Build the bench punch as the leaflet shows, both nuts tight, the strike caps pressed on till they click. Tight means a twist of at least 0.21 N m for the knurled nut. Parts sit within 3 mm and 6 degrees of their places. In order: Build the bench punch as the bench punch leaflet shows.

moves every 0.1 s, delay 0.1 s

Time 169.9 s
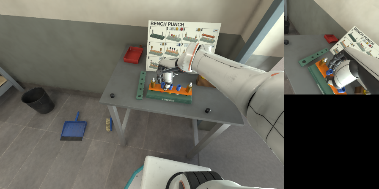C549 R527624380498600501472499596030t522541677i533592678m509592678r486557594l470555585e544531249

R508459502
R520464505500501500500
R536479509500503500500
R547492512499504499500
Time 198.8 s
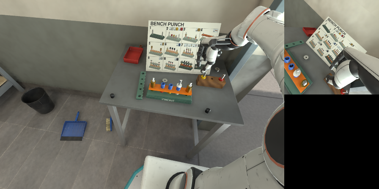C549 R576607394499600499481501598012t521543676i522590678m509561605r486557594l470555585e546531266

R531513518
R525525515
R516532510
R507531505
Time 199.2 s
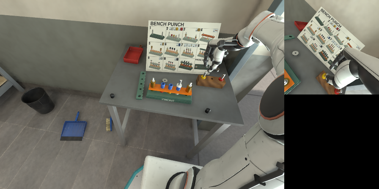C549 R589615402499600498483502599012t521543676i522590678m509561605r486557594l470555585e552532278

R502524501
R500516499
R499509499
hold
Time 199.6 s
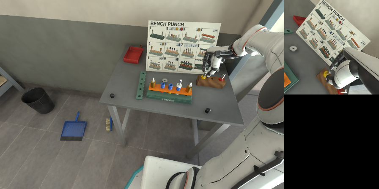C550 R590625403500600499484501599012t521543676i522590678m509561605r486557594l470555585e554533282

hold
hold
hold
hold
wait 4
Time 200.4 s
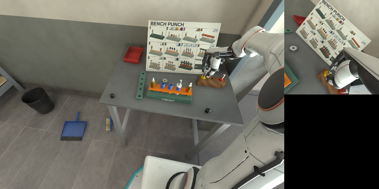C550 R590625403500600499484501599012t521543676i522590678m509561605r486557594l470555585e554533282

R499499499t500504500i500494500
R499499498
Rt500504500i500494500
Rt500504500i501494500
Ri501494500
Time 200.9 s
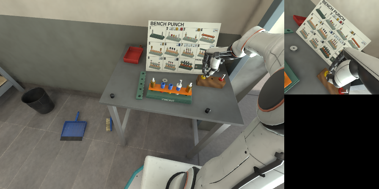C550 R589625403500600499484501599005t521547676i522584678m509561605r486557594l470555585e554533281

Rt500504500i501494500
Rt500504500i500499499
Rt500501500i500496499
Rt500505498i501492497m500500498r500501498l500500498
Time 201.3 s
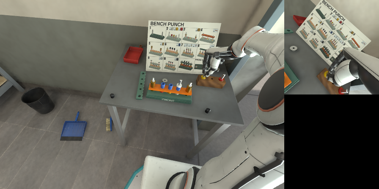C550 R589625403500600499484501599000t521550677i523580679m509561605r486557594l470555585e554533281

Rt501508497i502488496m500500495r500500496l501501496
Rt501510497i502487496r500500496
Rt501511497i502489497m500500495r500500496l501501496
Rm500500496r500500496l501501496
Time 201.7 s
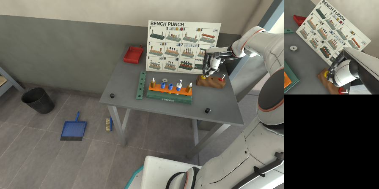C550 R589625403500600499484501599000t521550676i523578678m509562600r486557590l470556581e554533281

Rm500500496r500501496
Rm500500496r500501496l500501497
Rm500500496r500501496l500501497
Rm500500496r500501496l500501497
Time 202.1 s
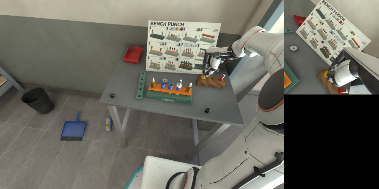C550 R589625403500600499484501599000t521550676i523578679m509562595r486558585l470557576e554533281

Rm500500496r500501496l500501497
hold
Rm500501497r500502498l500501498
hold
hold
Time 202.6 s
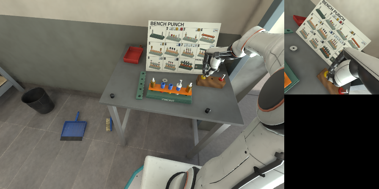C550 R589625403500600499484501599000t521550676i523578679m509563590r486560580l469559573e554533281

Rm500501499r499502499
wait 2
R500498500
R500497501
R500493500
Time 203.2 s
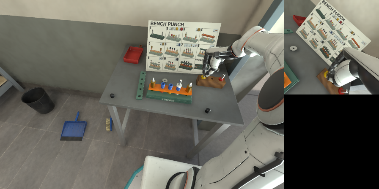C550 R589624403500600499484501599000t521550676i523578679m509564589r486561579l469559572e554533281

R500490499
R500485499
R500482499
R500481500
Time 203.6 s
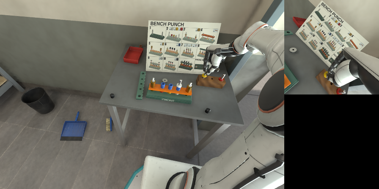C550 R589620403500600499484501599000t521550676i523578679m509564589r486561579l469559572e554533281

R500482499
R500484499
R500485499t503511497
R499483499
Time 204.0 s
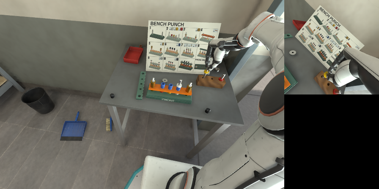C550 R590613403500600499484501599000t521550676i523578679m509564589r486561579l469559572e553533279

R497478499
R485476496499499500500
R472480493499498500500
R464486490499497500500
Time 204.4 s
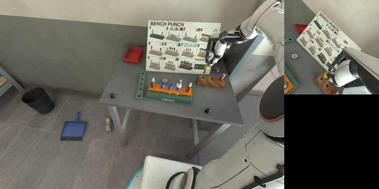C550 R585604402500600499483501599000t521550676i523578679m509564589r485561579l469559572e551532277

R460491489499497500500
R458494489499497501500
R458494490499497501500
R459494490498497501500
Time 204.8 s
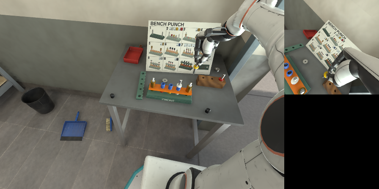C549 R565600397500600498478502598000t521550676i523578679m509564589r485561579l469559572e546531267

R458495489498497501500
R459495488499497501500
R460494486499497501500
R465496478
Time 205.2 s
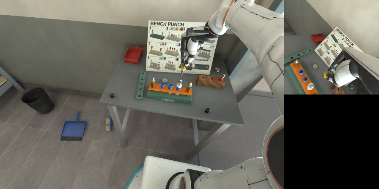C549 R550599393500600496475504597000t521550676i523578679m509564589r485561579l469559572e544530262

R471500471
R479502471
R486505477
R493508487
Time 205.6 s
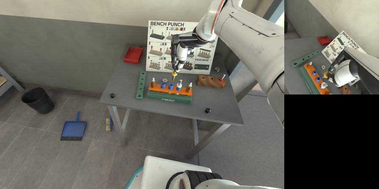C549 R538599382500600496474504596000t522550676i523578679m509564589r485561579l469559572e543531250

R498509496
R500506499
hold
hold
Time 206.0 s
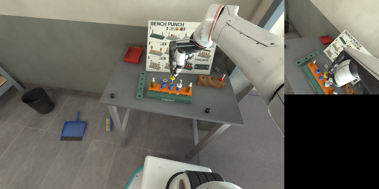C549 R537602379500600495474504596000t522550676i523578679m509564589r485561579l469559572e543532247

R501499500
hold
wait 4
R501500500
hold
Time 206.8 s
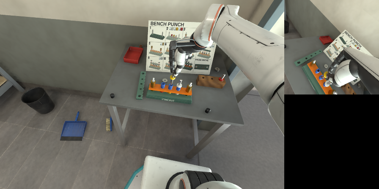C549 R537602380500600495474504596000t522550676i523578679m509564589r485561579l469559572e543532247

hold
R501499499
hold
hold
R501500497504500500500
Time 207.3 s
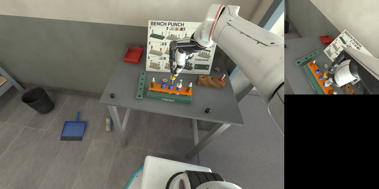C549 R537603380500600495474504596000t522550676i523578679m509564589r485561579l469559572e543532248

R501501496507500500500
R501502496
R501504498502500500500
R501505499
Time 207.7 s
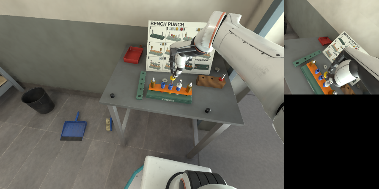C549 R537604379500600502474498596000t522550676i523578679m509564589r485561579l469559572e543532243

R501505500
R501504500
R500505499t503511497i501490497
R500505499
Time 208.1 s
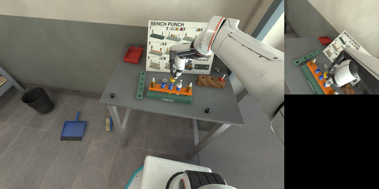C549 R537606379500600502473498596000t522550676i523578679m509564589r485561579l469559572e543532243

R500505499
R501506500
R501507501
R501507501
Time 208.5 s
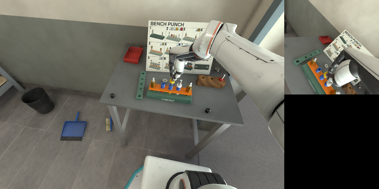C549 R537609379500600502473498596000t522550676i523578679m509564589r485561579l469559572e543532243

R501507500
R501507499
R501506499
R500505499
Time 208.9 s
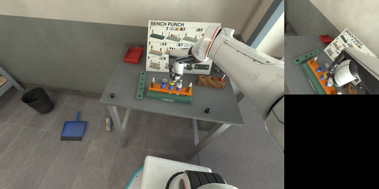C549 R537612379500600502473498596000t522550676i523578679m509564589r485561579l469559572e543532244

hold
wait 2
R501502499
R501500499
R500499500
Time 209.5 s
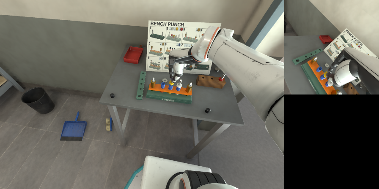C549 R537612379500600502474498596000t522550676i523578679m509564589r485561579l469559572e543532244

R500498500
hold
hold
hold
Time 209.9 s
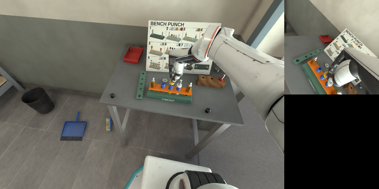C549 R537611379500600502473498596000t523550676i523578679m509564589r485561579l469559572e543532244

R501498500502500502500
R501497500504500503500
hold
hold
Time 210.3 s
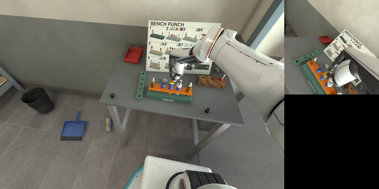C549 R537611379497600505474495596000t523550676i523578679m509564589r485561579l469559572e542532243

R500502500
R500503500t501511497i502489496
R500502499
R501501499
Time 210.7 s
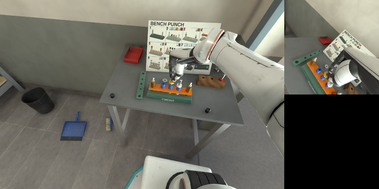C549 R537612380497600505474494596000t523550676i523578679m509564589r485561579l469559572e542532243

hold
hold
hold
hold
R501499501499500499500
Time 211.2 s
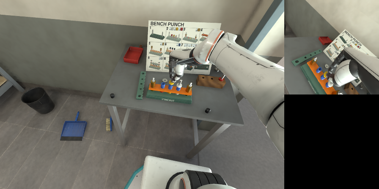C549 R537612379497600505474494596000t522550676i523578679m509564589r485561579l469559572e542532243

hold
R500500500
R500501499
R500502499
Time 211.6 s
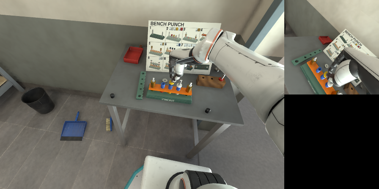C549 R538612380498600504474495596000t522550676i523578679m509564589r485561579l469559572e542532244

hold
R500501499
hold
hold
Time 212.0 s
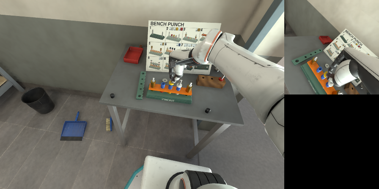C549 R537613379498600504474495596000t522550676i523578679m509564589r485561579l469559572e542532244

R501499500t500511497
hold
hold
hold
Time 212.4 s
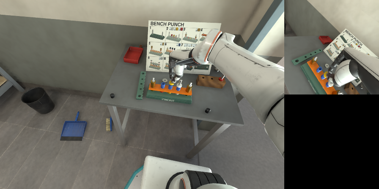C549 R538613380498600505474495596000t521550676i523578679m509564589r485561579l469559572e542532244

hold
R501500499
R501502499
R501503499
R500503499
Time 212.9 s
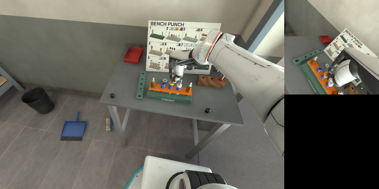C549 R538614379498600505474495596000t521550676i523578679m509564589r485561579l469559572e542532244

R500502499
R500501499
R500501499
hold
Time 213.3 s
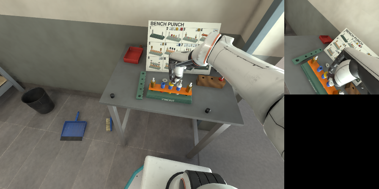C549 R538615379498600505474495596000t521550676i523578679m509564589r485561579l469559572e542532244

hold
R501499500
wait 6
R500500500t501506498i501495498
Rt500501500i500499500
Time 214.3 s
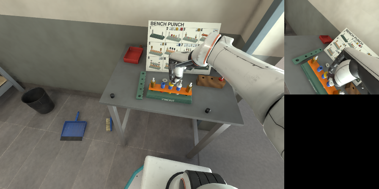C549 R538615379498600505474495596000t521550676i523578679m509564589r485561579l469559572e542532244

Rt500499500i500501500
R500499499t500498500i500501500
Rt500498500i500502500
Rt500497500i499503500
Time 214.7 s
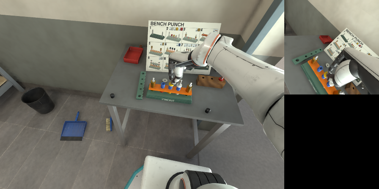C549 R537615379498600505474495596003t521548677i523580679m509564589r485561579l469559572e542532244

Rt500492500i498511499m500499506r500497504l501498505
Rt500494500r500498504l500498505
Rt500498500i499507500m500498511r500497509l501497508
Rm500500506r500499506l500499505
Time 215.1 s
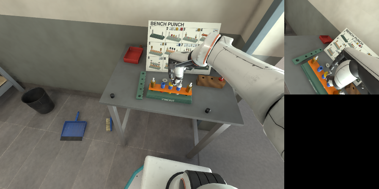C549 R537615379498600505474495596014t521541677i522589678m509563595r486559583l469557576e542532244

Rm500502505l500500504
Rm500500503r500500503l500500502
Rm500500503r500500503l501500502
Rm499500503r500500503l501500502
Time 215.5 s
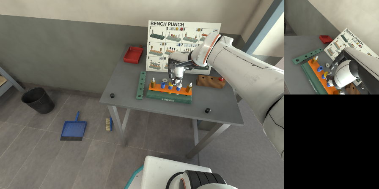C549 R537615379498600505474495596013t521543677i522590679m509563602r486558590l469556582e542532244

Rm499500503r500500503l501500502
Rr500499502
Rm500499502l500499501
R500494500l500499501
R500484499
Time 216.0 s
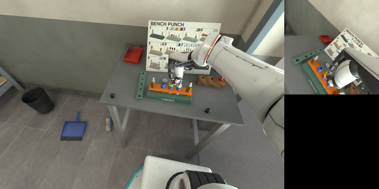C549 R537614379498600505474495596012t521543677i522590679m509562605r486557593l470555584e542532244

R507477500
R519476504500501500500
R531483507499501500500
R539493508498501500500
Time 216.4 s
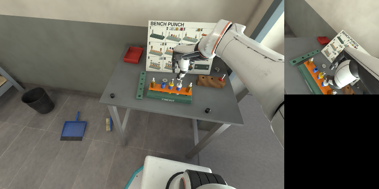C549 R543606381498600505474495596012t521543677i522590679m509562605r486557593l470555585e542532243

R544500508498502500500
R544502509
R543501510499502499500
R543501510
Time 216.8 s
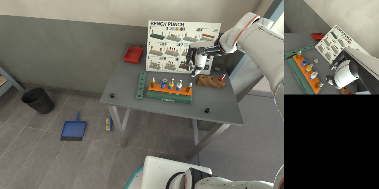C549 R561606385497600503476497597012t521543677i522590679m509562605r486557593l470555585e541531252

R543502509499502499500
R543502509499503499500
R543501509
R543500508500502498500
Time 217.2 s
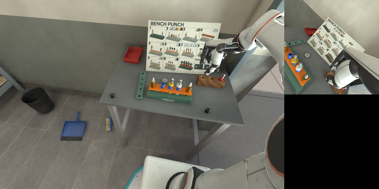C549 R582606390498600501479499598012t521543677i522590679m509562605r486557593l470555585e546531266

R543501508499502498500
R543501509499502499500
R543502509499502499500
R542504509500502499500
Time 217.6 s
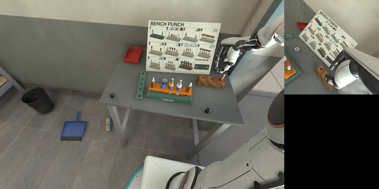C549 R599607393499600499482500598012t521543677i522590679m509562605r486557593l470555585e552532274

R537512510500502499500
R528525510
R517532508
R508531504
